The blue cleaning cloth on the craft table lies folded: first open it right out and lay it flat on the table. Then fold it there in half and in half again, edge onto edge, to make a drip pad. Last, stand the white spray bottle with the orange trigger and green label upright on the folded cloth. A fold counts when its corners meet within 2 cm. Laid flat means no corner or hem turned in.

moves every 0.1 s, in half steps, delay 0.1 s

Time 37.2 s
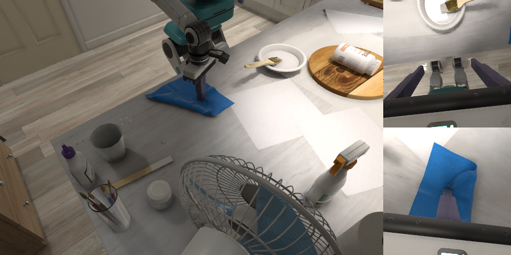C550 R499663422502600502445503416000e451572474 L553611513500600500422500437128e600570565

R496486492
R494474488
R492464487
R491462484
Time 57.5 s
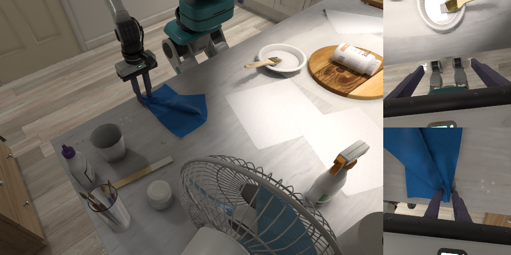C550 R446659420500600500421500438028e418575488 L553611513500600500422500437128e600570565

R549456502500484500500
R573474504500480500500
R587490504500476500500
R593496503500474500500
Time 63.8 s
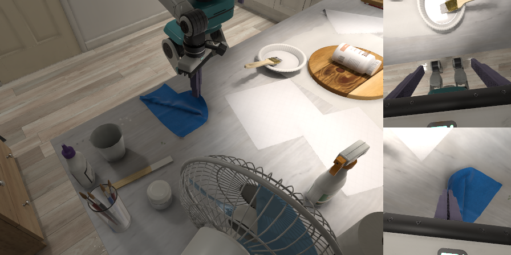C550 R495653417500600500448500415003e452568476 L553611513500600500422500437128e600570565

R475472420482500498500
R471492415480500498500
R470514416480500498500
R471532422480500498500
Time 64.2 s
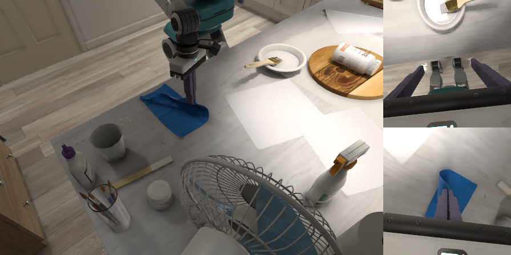C550 R490648403501599489448492415003e454571475 L553611513500600500422500437128e600570565

R476548433480500498500
R481554446481500499500
R488546468
R494530484496500499517
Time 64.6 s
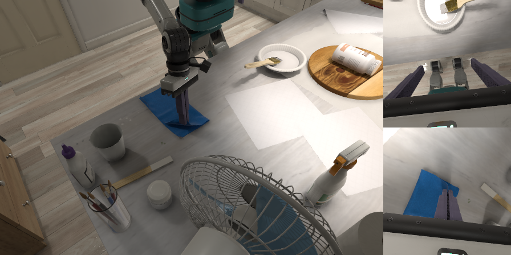C550 R484657386502597474448479417003e454578471 L553611513500600500422500437128e600570565

R499512494
hold
R500500500
hold
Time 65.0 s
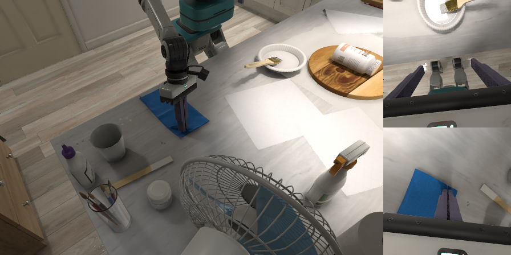C550 R483661384503596472448478418003e455580471 L553611513500600500422500437128e600570565

hold
hold
R499500494
R496498485500500500506
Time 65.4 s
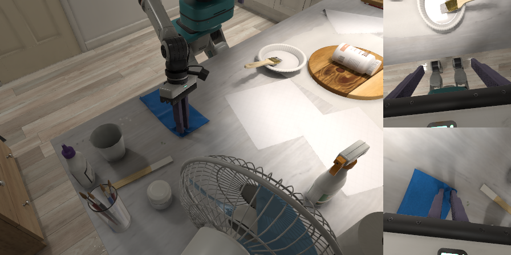C550 R483661384503596472448478418020e455580471 L553611513500600500422500437128e600570565

R491494477
R490486476500500500504
R492460490502498501500
R492440509503494502500
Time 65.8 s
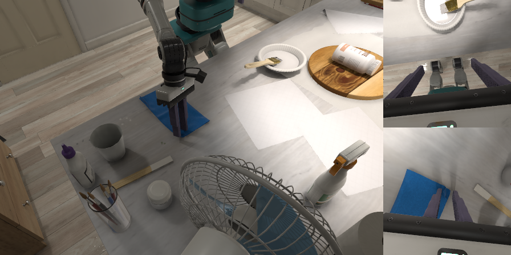C550 R481658379503596473448478417030e458584469 L553611512500600500422500437128e600570565

R483450539506486502500
R472476566512476504500
R467490577515472506500e429470526
R467492579515472506497
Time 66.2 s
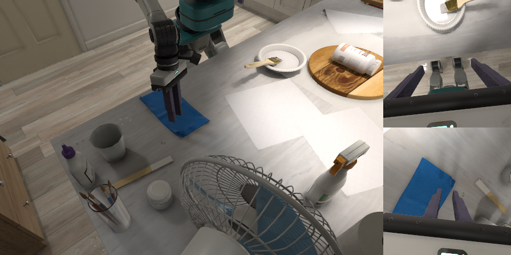C550 R477650389504598479460482410030e451576473 L553611513500600500422500437128e600570565

R466492581515470506500
R464492580517470507500
R464490580517472507500
R467490577515472506500
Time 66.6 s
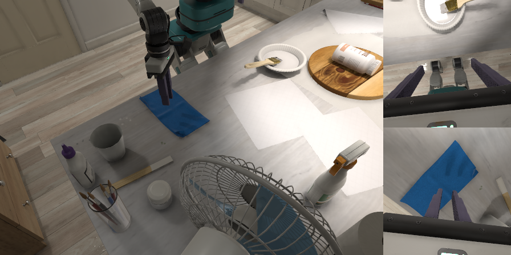C550 R469648407503600491482491402027e436572479 L553611513500600500422500437128e600570565

R473494564514476505500
R480496547511484505500
R489498524508492503500
hold
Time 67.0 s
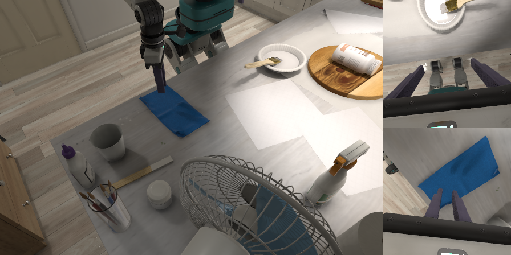C550 R464646419500600499498499400027e427572484 L553611513500600500422500437128e600570565

hold
hold
R507502493499506497500
R518506481497514493497
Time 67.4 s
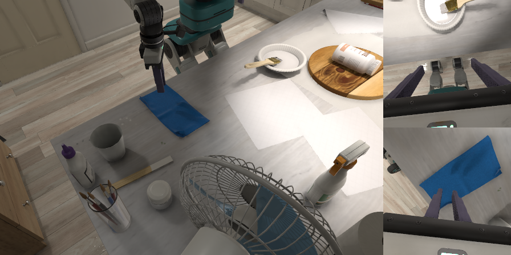C550 R464646419501600500497500400027e427572484 L553611513500600500422500437128e600570565

R527512468494524491500
R533512459492530487500
R537512457491530484500
R538512456491532484496
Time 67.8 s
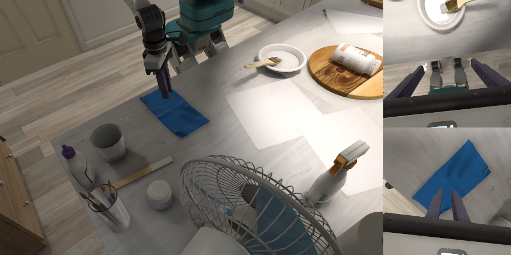C550 R469648413507600496481498402024e430572482 L553611513500600500422500437128e600570565

R536512454491532484500
R536512454491532484500
R535514456493532485500
R535512456493530485496
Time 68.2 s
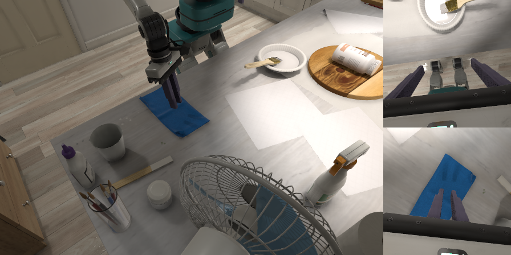C550 R479651402517598487454496411020e435574478 L553611513500600500422500437128e600570565

R536512454490530486500
R535512456490532486500
R535512456491532484500
R533510455493530485500
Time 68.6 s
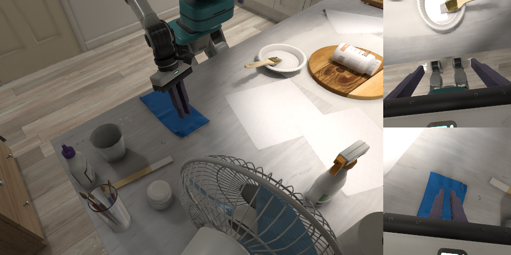C550 R486654392523594476434497425016e440576476 L553611513500600500422500437128e600570565

R525508464494524488500
R519506476496518492497
R508504488
R503502495498502499500
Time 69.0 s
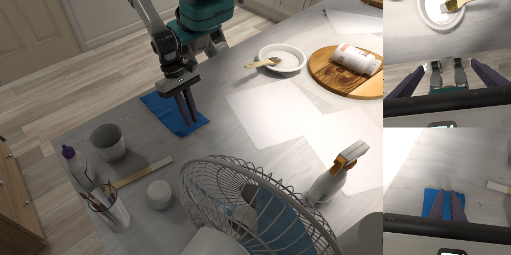C550 R492656385525592469422500437016e445578473 L553611513500600500422500437128e600570565

hold
hold
hold
hold
R497510498
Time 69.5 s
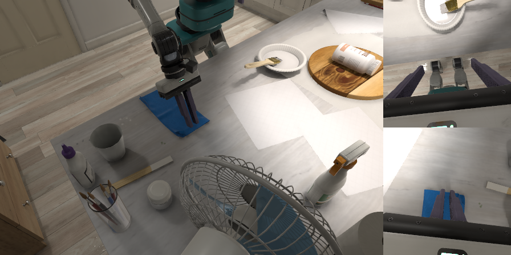C550 R492656385525591468422500437013e445578473 L553611513500600500422500437128e600570565

R493520495
R488524492
R482522488
R478512482
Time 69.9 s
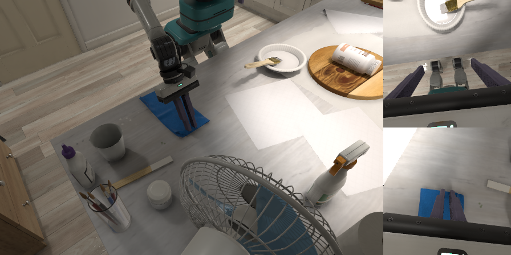C550 R490660383525591468422500437013e445580472 L553611513500600500422500437128e600570565

R476504481
R478500482
R476500481
R478500480
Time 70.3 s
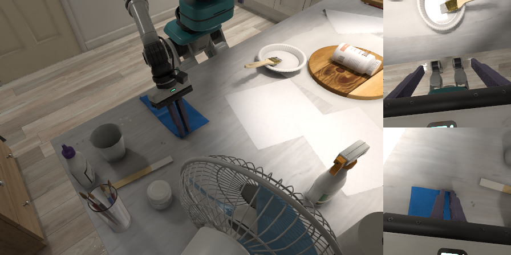C550 R485661379526591469422500437013e446584471 L553611513500600500422500437128e600570565

R478500480
R476500481
R477496484
R480474498
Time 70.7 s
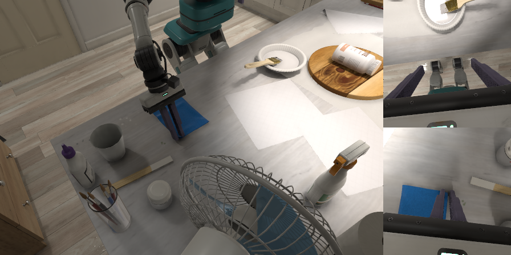C550 R479661375525591469422500437013e448588470 L553611513500600500422500437128e600570565

R480454518
R474456548505500506500
R470472572514500512500
R469486588519500515500
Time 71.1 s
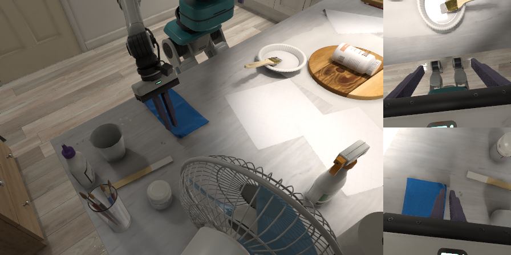C550 R475654380524592470422500437013e442582473 L553611513500600500422500437128e600570565

R466494595520500516500e463454536
R465496600522500518500
R464498599523500516500
R458510593519500515500
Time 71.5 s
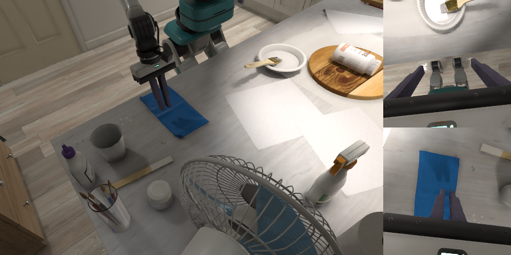C550 R468651400513598483422499437013e433572481 L553611513500600500422500437128e600570565

R452524588514502515500
R451530585513502513500
R454532580511500512500
R465534561510500510500
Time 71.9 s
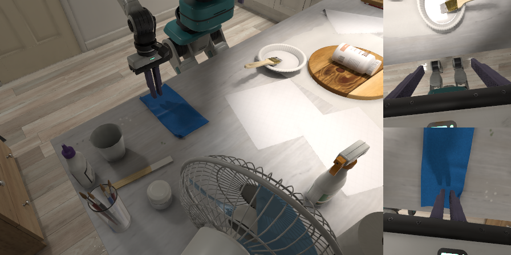C550 R458655420503600493422498438013e423568489 L553611513500600500422500437128e600570565

R477532537507500507500
R488528518
R495520507
hold
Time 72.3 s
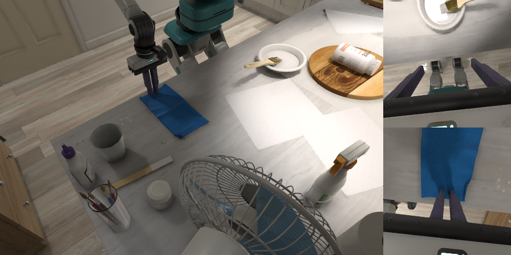C550 R453663429498600497422497437013e419568492 L553611513500600500422500437128e600570565

hold
hold
R500504500502500501516
hold
hold
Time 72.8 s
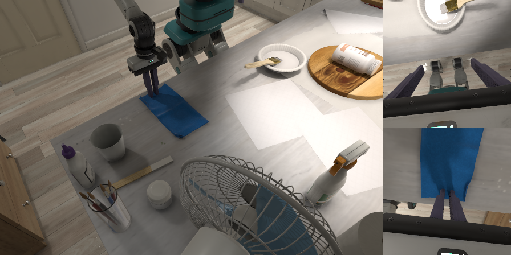C550 R453663429498600498422497437013e419569491 L553611513500600500422500437128e600570565

hold
hold
hold
R497504498500500500515
R492504494
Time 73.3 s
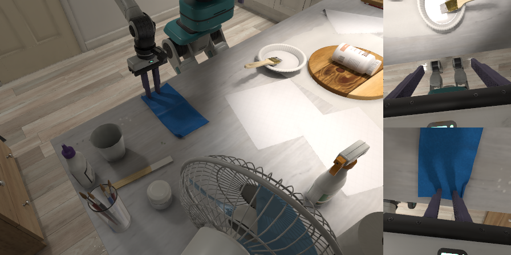C550 R453663429497600498422497437029e420569491 L553611513500600500422500437128e600570565

R488504492500500500515
R485504490
R486504488500500500515
R485504487
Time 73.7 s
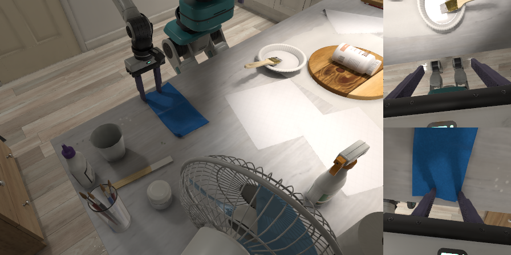C550 R451663427498600498422497437059e419570491 L553611513500600500422500437128e600570565

R485504490
R485504490
R490494490
R495476494
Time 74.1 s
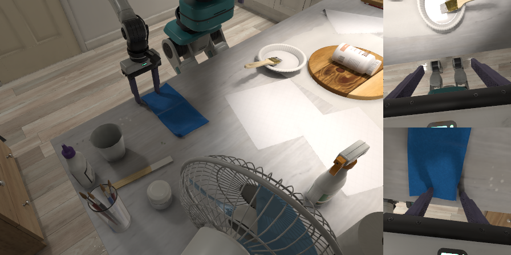C550 R448663425498600499422498437074e419571490 L553611513500600500422500437128e600570565

R500464500497494501497
R504468505499482502500
R505480506500474500493
R507488505501468498500
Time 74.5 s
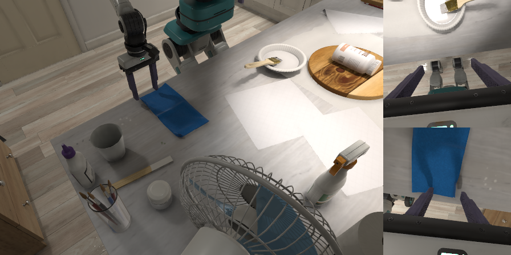C550 R448657425498600498426497432074e418569492 L553611513500600500422500437128e600570565

R504494505502464501496
R504496505502464501500
R504496505500464500496
R505496503501464498500
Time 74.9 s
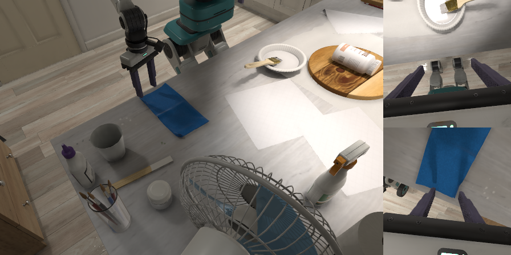C550 R449655426498600498447497415063e416570493 L553611513500600500422500437128e600570565

R505498506503466499497
R505498506502466501500
R505496506500464500496
R505496506500464500500
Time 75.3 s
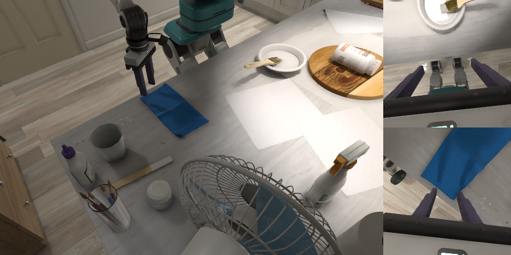C550 R450654427499600498472498404056e415572493 L553611513500600500422500437128e600570565

R505498506500464500496
R505498506502464501500
R505496506503466499496
R505498506501466498500
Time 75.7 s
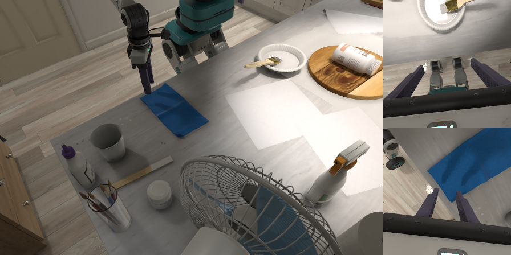C550 R451653428499600498496498400048e413573493 L553611513500600500422500437128e600570565

R505498506500464500496
R504496508502464501500
R504496505502464501496
R504498505500466500500
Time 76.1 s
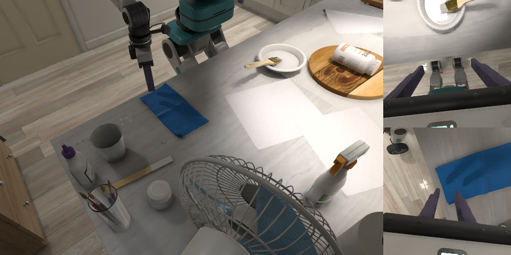C550 R452653430500600499527499404040e412575493 L553611513500600500422500437128e600570565

R505498506501466498496
R505496506501464498500
R505496506500468500500
R504498505502476501500
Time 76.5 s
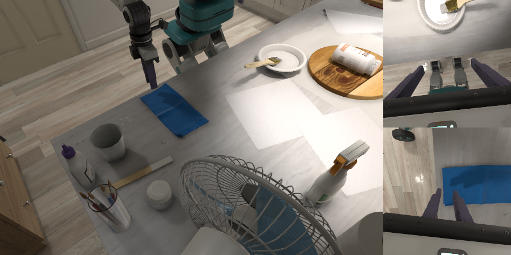C550 R453652431501600500553499415032e411577494 L553611513500600500422500437128e600570565

R501500503502486501500
R500500500
R502500501500498500497
R500500500500500500497
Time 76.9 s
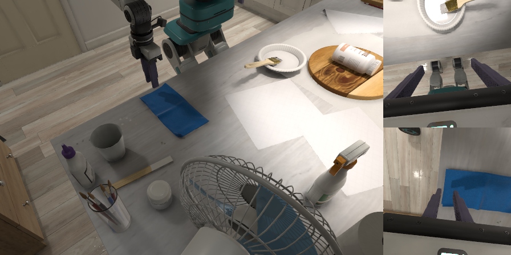C550 R454652432500600500563500422032e411577493 L553611513500600500422500437128e600570565

R500500500
hold
hold
hold
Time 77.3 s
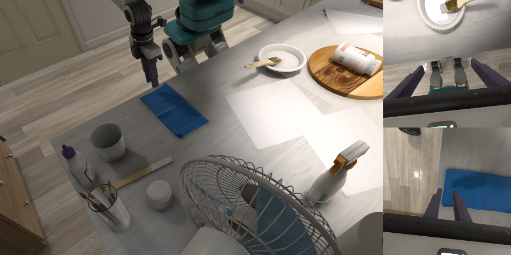C550 R454652432500600500563500422029e411577493 L553611513500600500422500437128e600570565

hold
R500514500
R500526500
R500532500
R500530500
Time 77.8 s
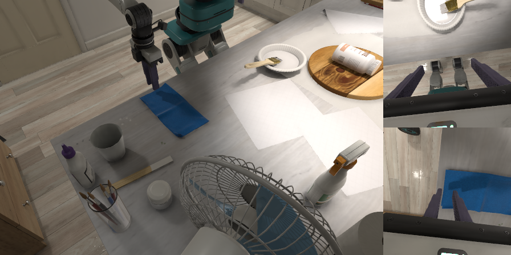C550 R454655432500600500563500422029e411578493 L553611513500600500422500437128e600570565

R500530500
R500530500
R500524500
R500516500
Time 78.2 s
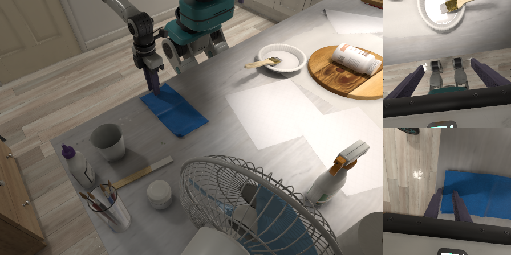C550 R454662432500600500563500422029e411581492 L553611513500600500422500437128e600570565

R500508500
hold
hold
R500504500500500500493
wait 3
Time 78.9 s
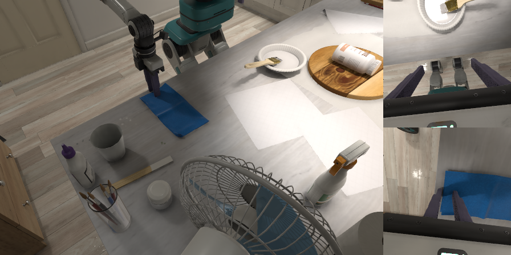C550 R454663432500600500563500422029e410582492 L553611513500600500422500437128e600570565

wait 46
R500504500500500500490
R501504498
R503504495503500499490
R506504492
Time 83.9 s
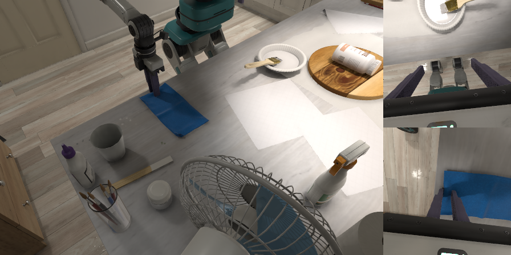C550 R454663432500600499563499422022e410582492 L553611513500600500422500437128e600570565

R506504492500500500494
R506504492500500500494
R506504492
hold
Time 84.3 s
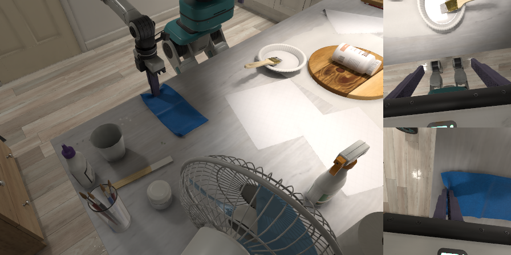C550 R455663430500600500563500422005e413581490 L553611513500600500422500437128e600570565

R504502498
R503496495500500500490
R505486493
R508474491
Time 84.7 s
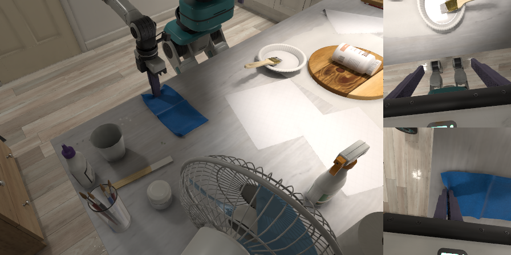C550 R456663429500600500563500422004e414581489 L553611513500600500422500437128e600570565

R512464486
R512462486
R512466486
R507480490
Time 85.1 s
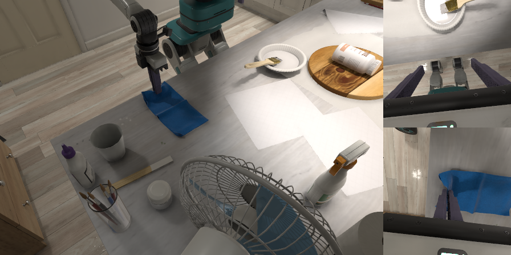C550 R458656426500600500563500422004e417577488 L553611513500600500422500437128e600570565

R502492497
hold
hold
hold
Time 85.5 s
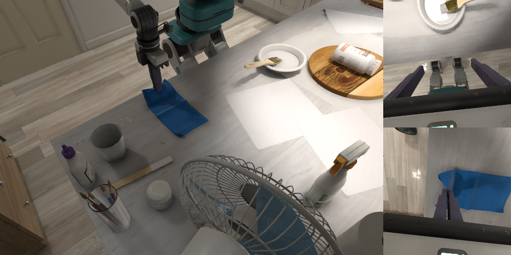C550 R459653425500600500563500422004e419575488 L553611513500600500422500437128e600570565

R514474483497500501500
R530450463494500498500
R542450449491500499500
R548466441491500499500
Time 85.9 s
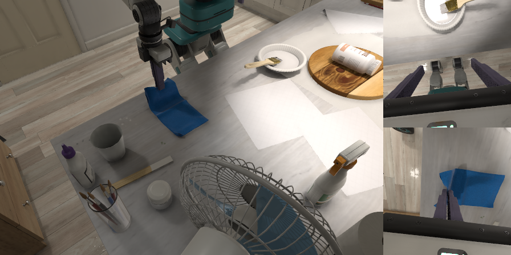C550 R464646420501600497563498422004e423572486 L553611513500600500422500437128e600570565

R553484437491500499500
R556498436489500498500
R554512435488500496500
R550526437488500496500
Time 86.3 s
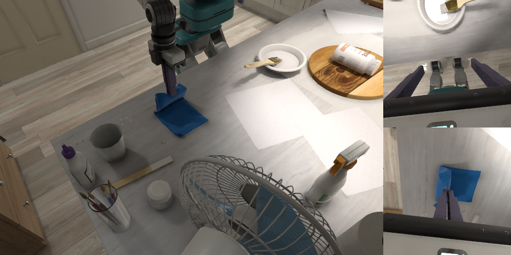C550 R475643406501600491563492422004e438569479 L553611513500600500422500437128e600570565

R546542444488500496500
R540552450489500498500
R531556458489500498500
R524552468
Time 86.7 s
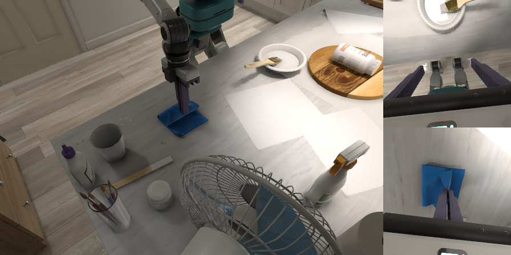C550 R485653394503599484562486423004e451575473 L553611513500600500422500437128e600570565

R514538480496500499500
R506526492
R501512496
R498504499
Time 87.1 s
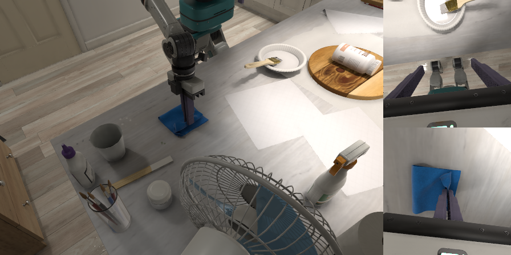C550 R488660391503598481562483424004e456580471 L553611513500600500422500437128e600570565

hold
hold
R497502501500500500500
R497502501500500500516
hold
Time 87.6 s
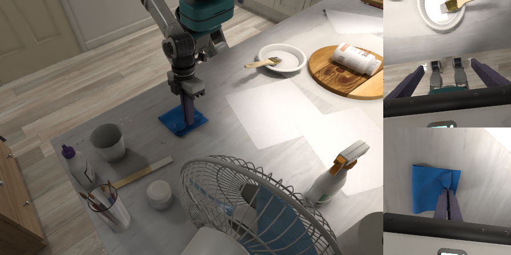C550 R488660391504598481562483424004e455580471 L553611513500600500422500437128e600570565

R500504500
hold
hold
hold
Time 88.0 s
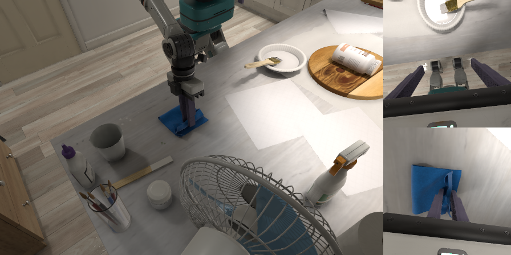C550 R488661391503598481562483424020e455580471 L553611513500600500422500437128e600570565

hold
hold
R502498497
R507498490498500499500
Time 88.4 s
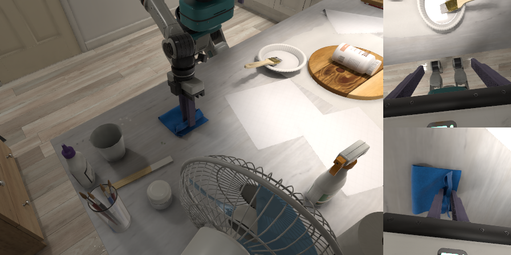C550 R488661391503598481562483424020e455580471 L553611513500600500422500437128e600570565

R514500483497500498503
R520500478496500499500
R518484481496500499504
R511456495
